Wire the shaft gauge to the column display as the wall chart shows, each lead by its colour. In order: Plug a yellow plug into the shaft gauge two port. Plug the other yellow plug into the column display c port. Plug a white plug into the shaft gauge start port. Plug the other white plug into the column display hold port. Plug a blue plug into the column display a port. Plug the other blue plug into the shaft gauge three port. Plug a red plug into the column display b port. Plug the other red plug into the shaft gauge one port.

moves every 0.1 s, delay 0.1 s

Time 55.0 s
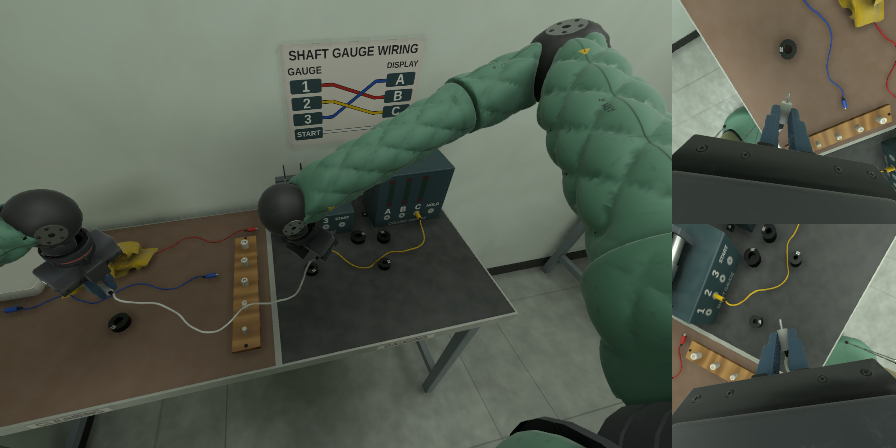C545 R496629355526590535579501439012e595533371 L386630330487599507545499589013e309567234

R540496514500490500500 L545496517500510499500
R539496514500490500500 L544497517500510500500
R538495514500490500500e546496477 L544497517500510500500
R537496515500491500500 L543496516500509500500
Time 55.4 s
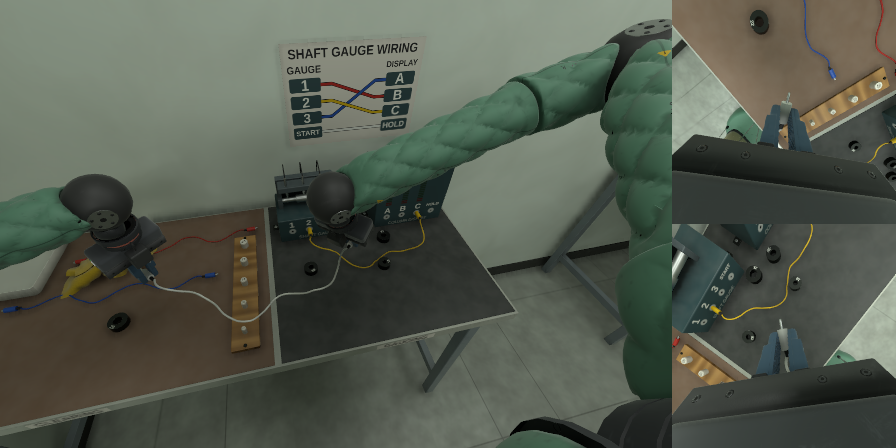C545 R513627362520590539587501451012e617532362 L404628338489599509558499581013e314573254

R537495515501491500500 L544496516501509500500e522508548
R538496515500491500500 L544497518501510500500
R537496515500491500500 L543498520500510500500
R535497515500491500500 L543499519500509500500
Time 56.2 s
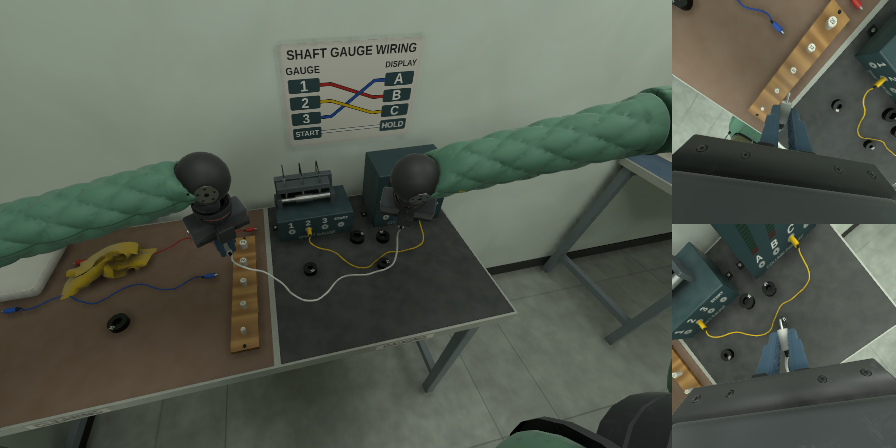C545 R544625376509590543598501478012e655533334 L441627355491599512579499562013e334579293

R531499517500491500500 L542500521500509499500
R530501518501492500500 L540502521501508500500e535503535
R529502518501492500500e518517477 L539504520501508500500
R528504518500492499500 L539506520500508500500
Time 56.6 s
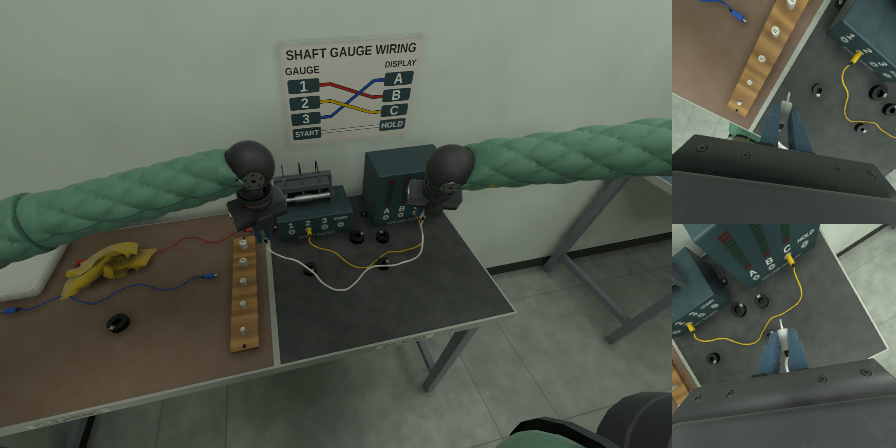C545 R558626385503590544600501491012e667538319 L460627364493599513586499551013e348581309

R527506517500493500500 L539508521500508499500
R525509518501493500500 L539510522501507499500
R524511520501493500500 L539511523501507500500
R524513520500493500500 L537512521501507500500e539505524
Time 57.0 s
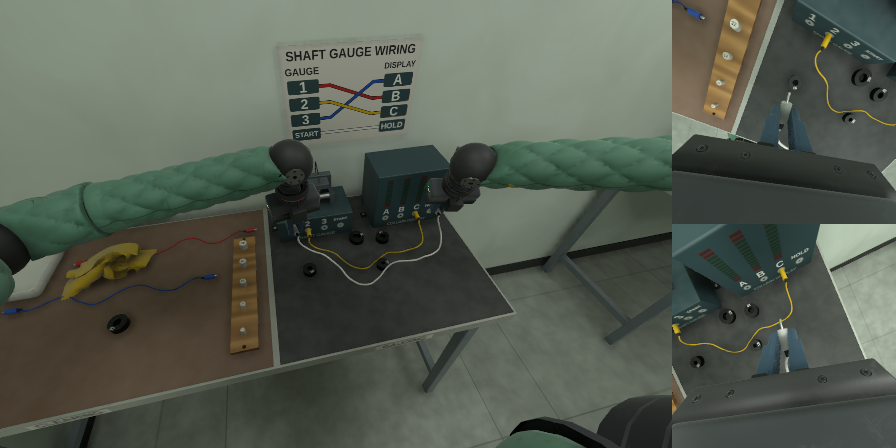C545 R570630393498590544600501503012e674544310 L477632374495599514591499541013e363584320

R525514519500493500500 L536513520501507499500
R524514519501493500500 L536513521501507499500
R522514519501494500500 L536513521500507500500
R519513518500495500500 L531513519500506500500
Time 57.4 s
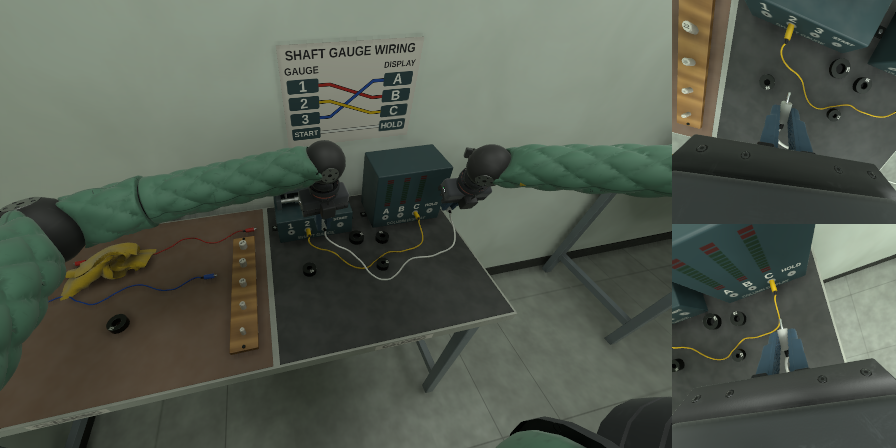C545 R581637402493590543599501514012e677547305 L493638384496599514595499531013e379586329

R515512515500495499500 L525513516501505499500e530505512
R510508510500496499500 L517510511501504499500
R507505506501497500500 L512506508
R504501501 L506501503500501500500
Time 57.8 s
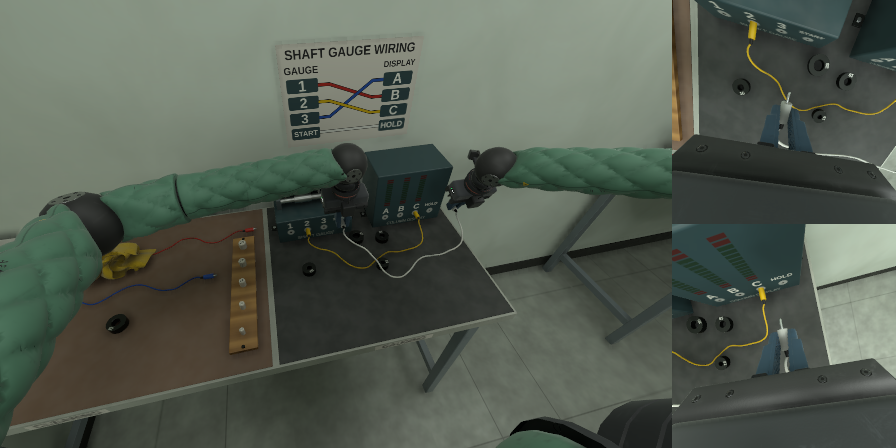C545 R587642410490590543598501521012e676548304 L504644392497599514597499523013e390587334

R501499498500500500500
L499498499
hold
hold
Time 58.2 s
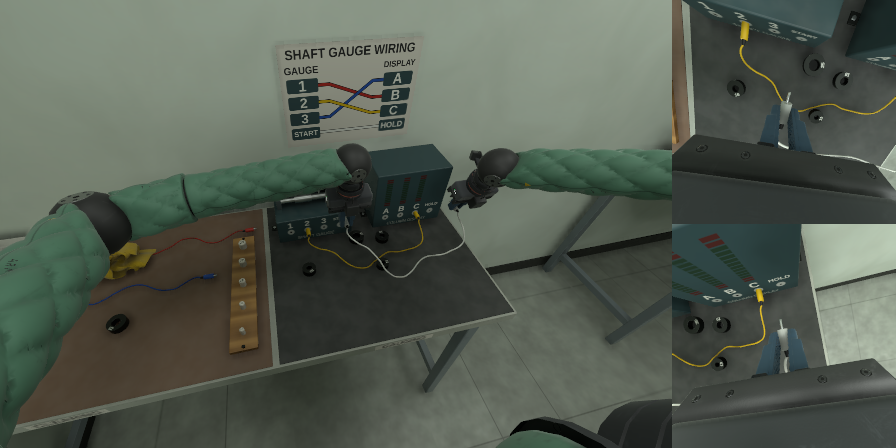C545 R589643410489590543598501522012e677548304 L506644393498599515598499522013e392588335

hold
R498498499 L499499498
R497498498 L497499497
hold
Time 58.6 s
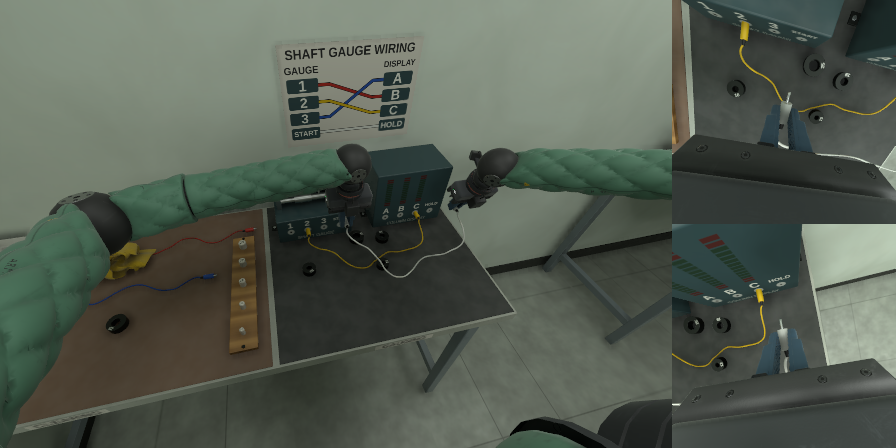C545 R588643411489590543598501522012e676548304 L506645393498599514598499522013e392588335

hold
hold
L500498499
hold
hold
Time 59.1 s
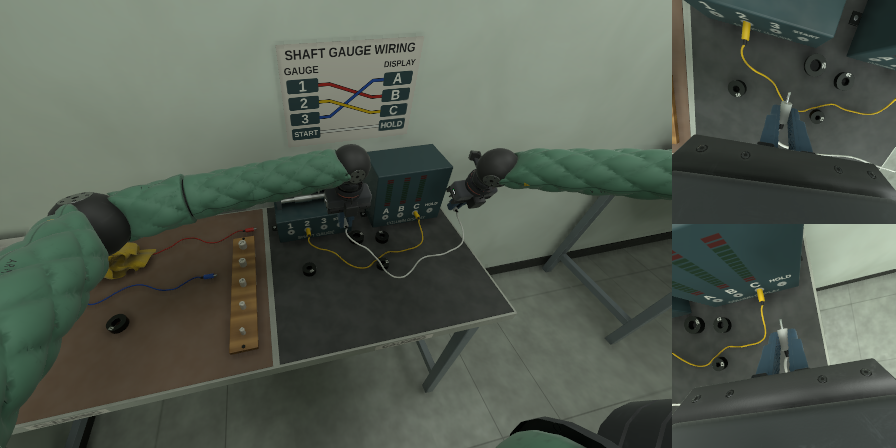C545 R588643410490590543598501522012e676548305 L506645393498599514598499522013e392588335

R499500500 L499500500
R499503502 L500503503
R499508505 L501508506
R500512508 L502512509
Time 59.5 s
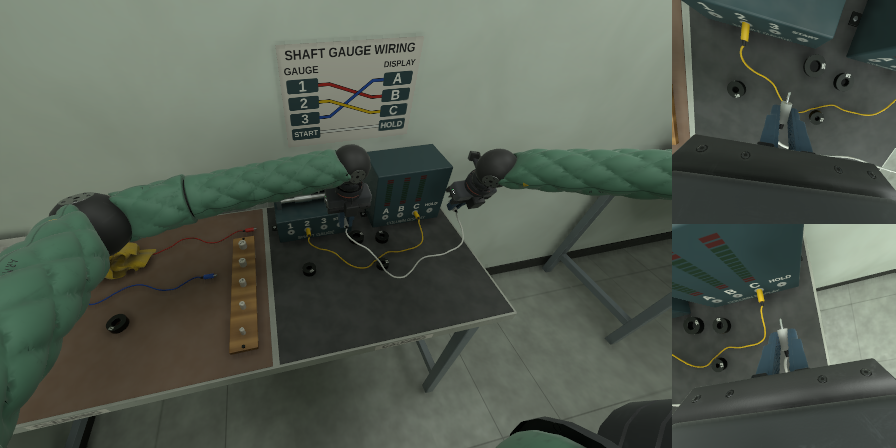C545 R588644411489590543598501522012e676548306 L506646394497599514597499522013e392588335

R499515511 L503516512
R498517513 L503518513
R498518514500500499500 L501520514501501499500
R498519513 L499521515e514508502
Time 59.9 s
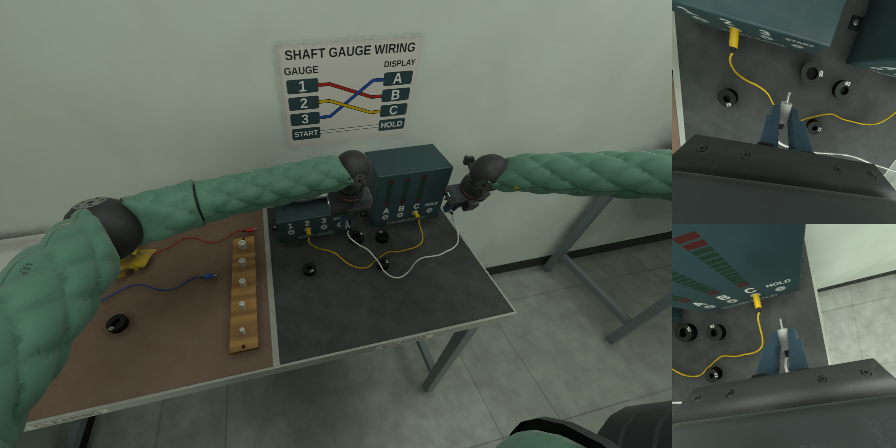C545 R588650415489590543598501522012e673549311 L507652398497599514597499522013e396591335

R497519513 L498520515501500500500
R498519513500500500500 L498519513
R498520514e481504526 L497520512
R499520514 L496519512
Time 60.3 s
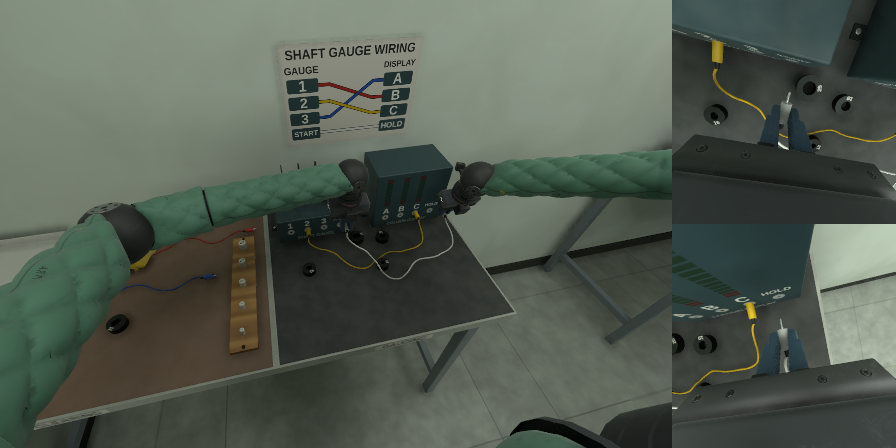C545 R587661423490590542598501522012e668551319 L507663406498599515598499522013e400595335

R498517514 L496518511
R498516511 L496517509
R498512508 L497513507
R498507505 L498509504
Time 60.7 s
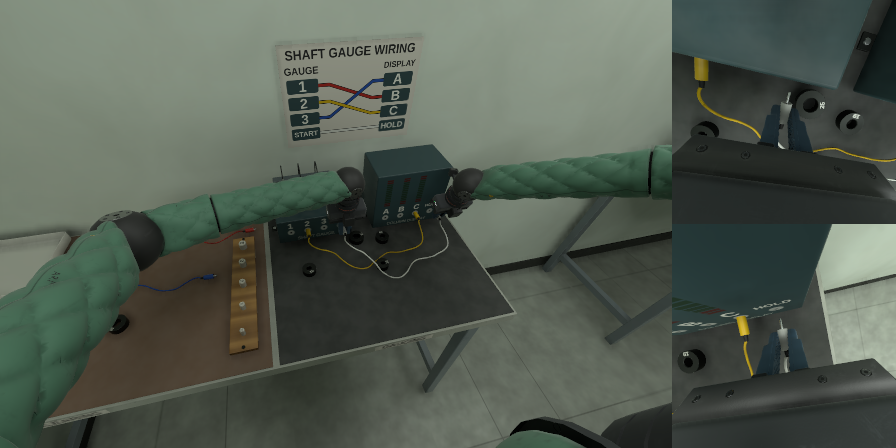C545 R587671429490590542598501522012e662553325 L506672411498599515598499522013e402599334

R498504501 L499504502
hold
hold
hold
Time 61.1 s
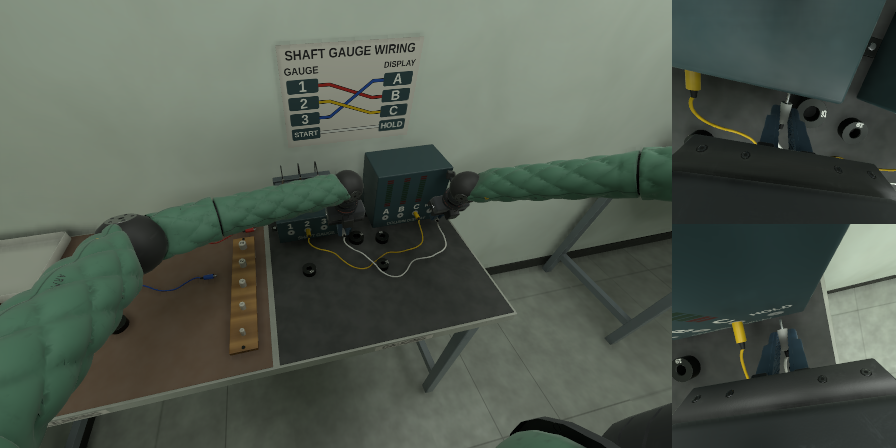C545 R587673431490590542598501522012e660554327 L505675413498599515598499522013e403600334

hold
hold
R499498499
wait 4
R498498499 L499499499
R497499500 L498499500
R496499501
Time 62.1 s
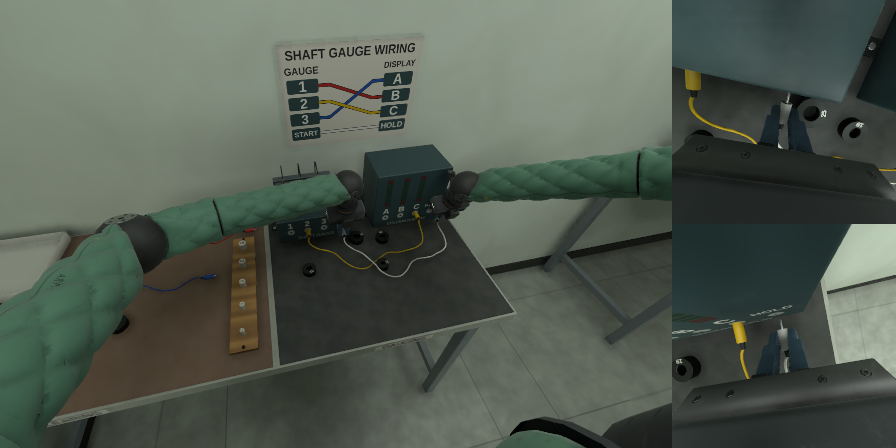C545 R586673431490590542598501522012e660554328 L505675413498599515598499522013e403600334

R496498501 L499498500
L499498500
hold
hold
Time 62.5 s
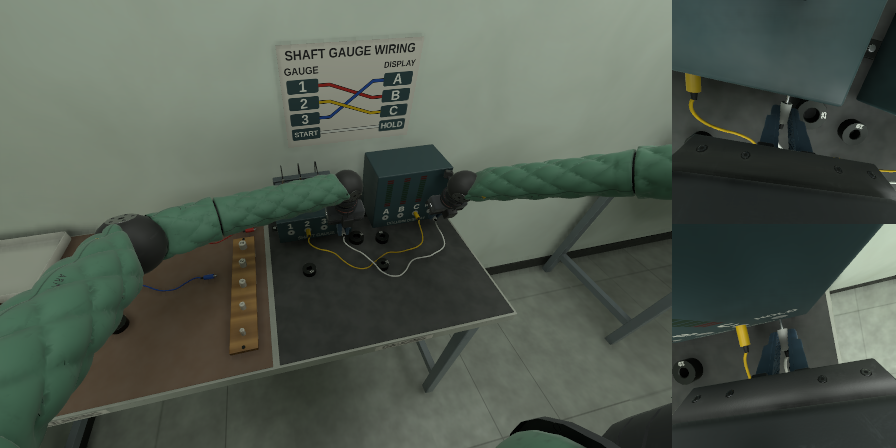C545 R585673432490590542598501522012e659555329 L505675413498599515598499522013e404600334

hold
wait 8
R499498499 L499498500
R498498500 L498499501
R498498501 L498499502
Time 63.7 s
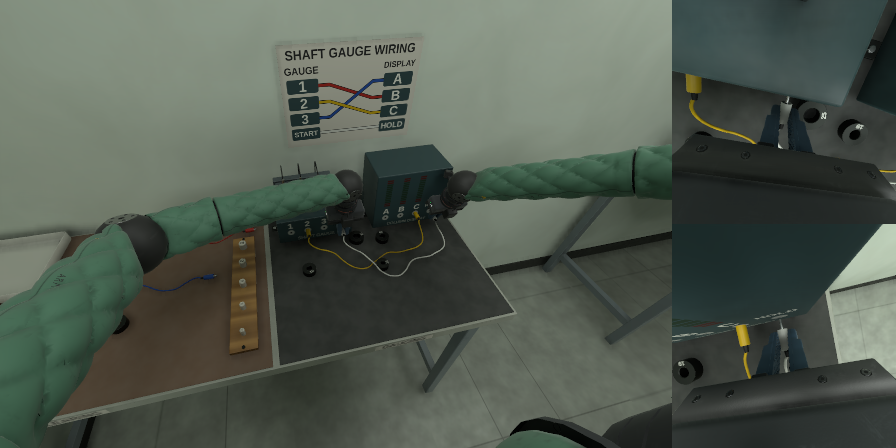C545 R585673432490590542598501522012e659555329 L505675413498599515598499522013e404600334

R498498501 L499499502
R498498501 L499498502
R498498501 L499497503
hold
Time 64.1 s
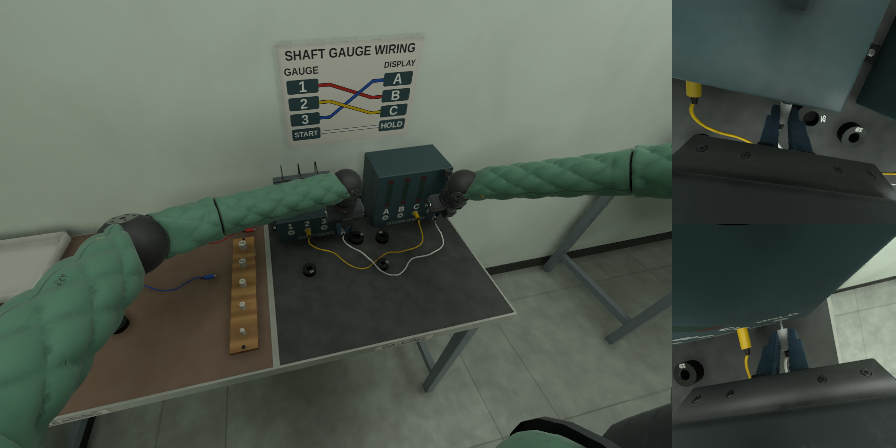C545 R585673433490590542598501522012e659555330 L505675415498599515598499522013e404600334

hold
R498498499500499500500
hold
hold
hold
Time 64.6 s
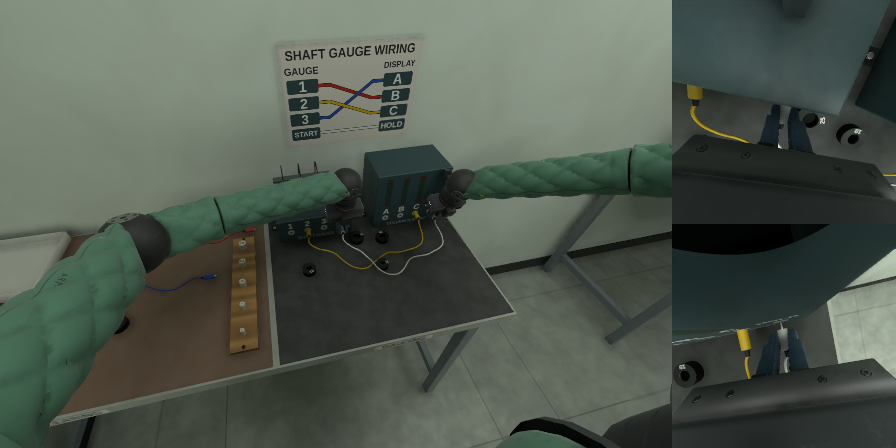C545 R585673434490590542598500522012e658555330 L504675416497599515598499522013e405600334

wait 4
R498498500 L500498501
R498498502 L499498502
R498498503 L499498504
R498498504 L499498504e510498504
R497497504 L499498504
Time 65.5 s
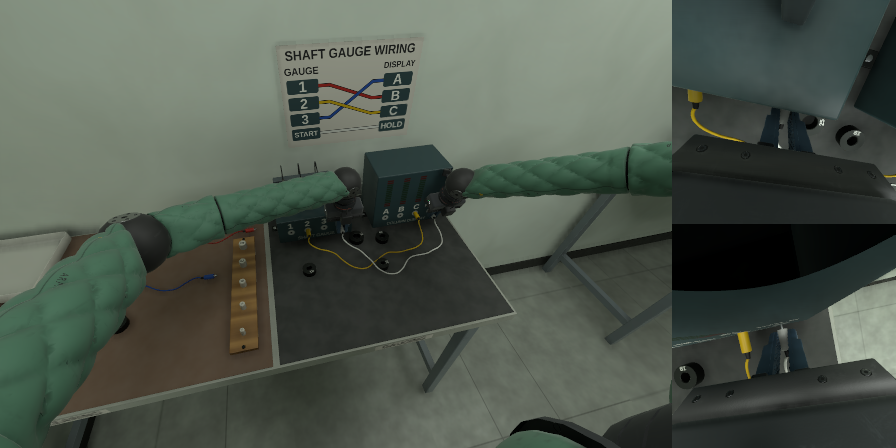C545 R585673435490590542598500522012e658555331 L504675417497599514598499522013e405600335

R497497504 L499498505
R496497505e490499511 L499498505
R496497506 L499498505
L499498504
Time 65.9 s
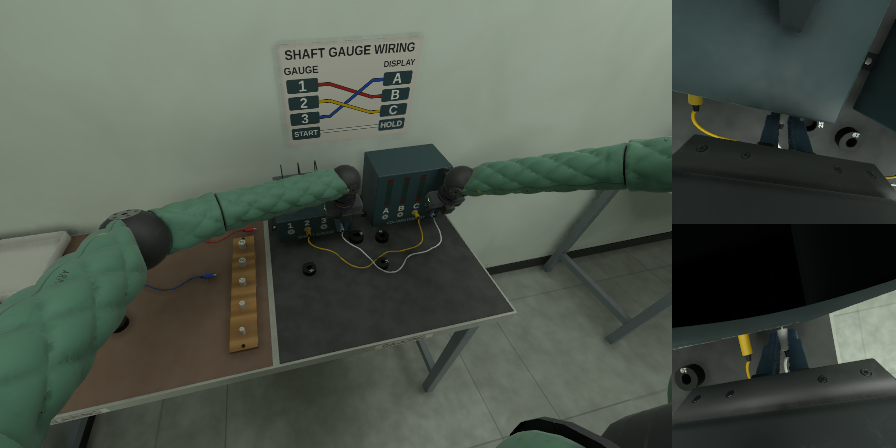C545 R584672436490591541598500522012e656553333 L504674418497599514597499522013e405598336

hold
hold
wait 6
R498497500 L500497501
R499497498501500501516e499508501 L500497500501500499515e506501501
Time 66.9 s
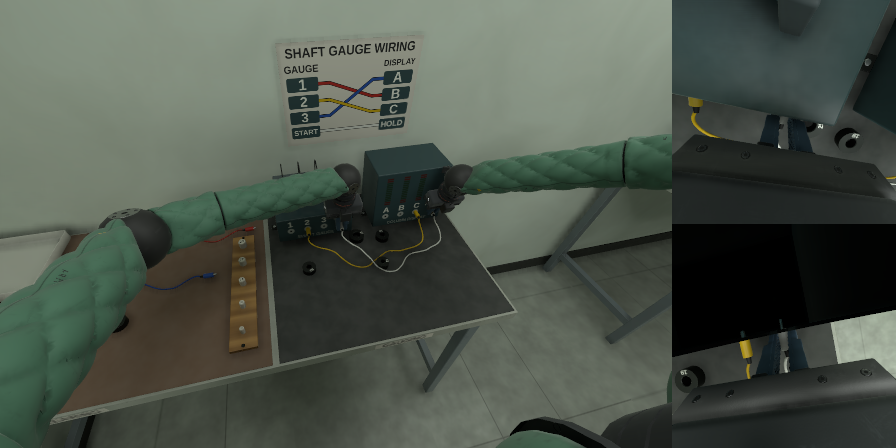C545 R584672437491591541598500522012e656552333 L504674419497599514598499522013e405598336

hold
hold
hold
hold
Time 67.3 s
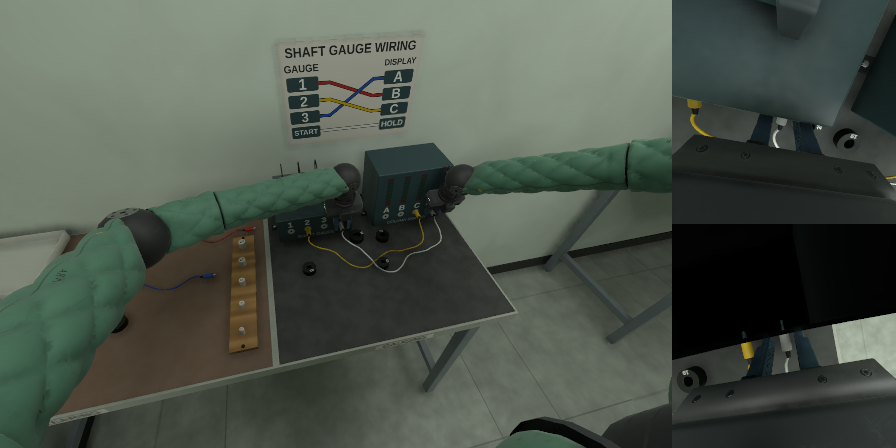C545 R584672436490590542598501522028e657553331 L504674418498599514598499522028e405598335

hold
hold
hold
hold
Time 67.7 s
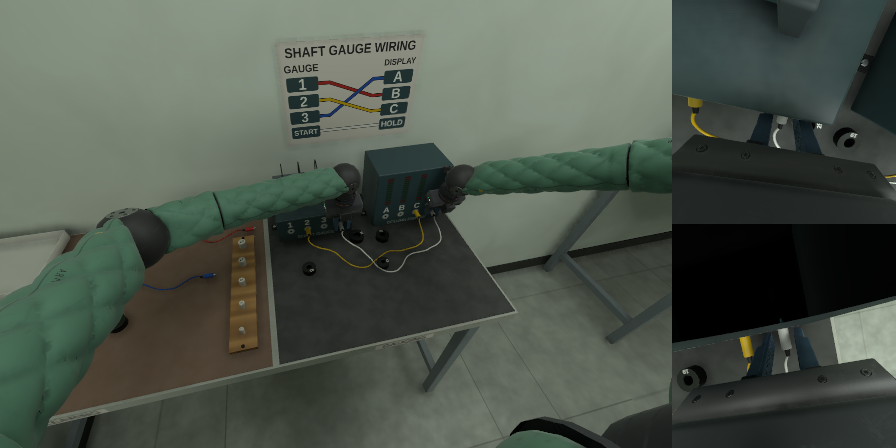C545 R584671436490590542598501522028e657553331 L504673418498599515598498522028e405598335

hold
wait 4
R500492495 L499491497500500500504
R501485492500500500505 L500483495500501501503
R502477486 L500474491
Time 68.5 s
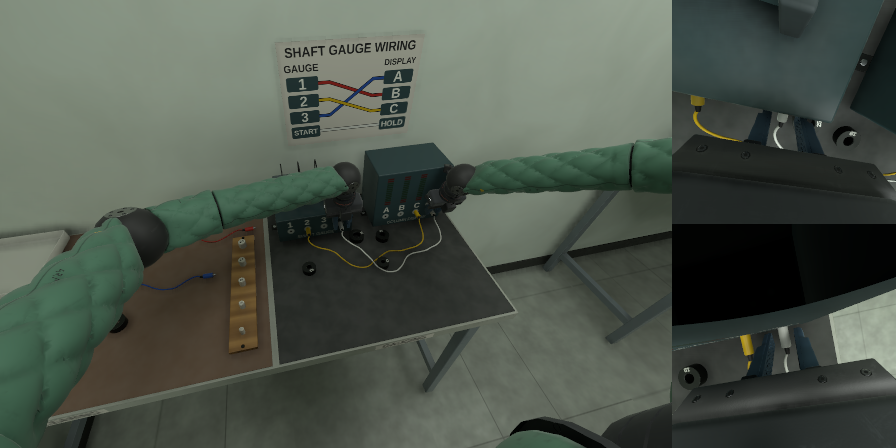C545 R585670435490590542598501522028e658553330 L504671417498599515598499522032e404597335

R501472480501500500500 L500469486500500500500
R501469475501501499500 L497466476500498500500
R498471471500502499500 L494467467500497500504e485491498
R495473469500503500500 L489471462500496500500
